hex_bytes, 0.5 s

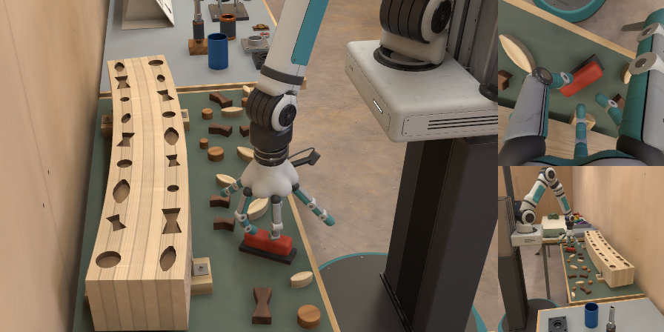R 39 747 917, 0 100 0, -41 0 -91, 51, tips 0 -33 146, 112 -37 130, 20 27 146, -20 27 146, -111 -37 130. Base. Camera 826, 0 56 83, 100 0 0

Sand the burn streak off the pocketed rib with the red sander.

7FF8068AB800800800ACF800800800800800800800800800800800800800800800800800800
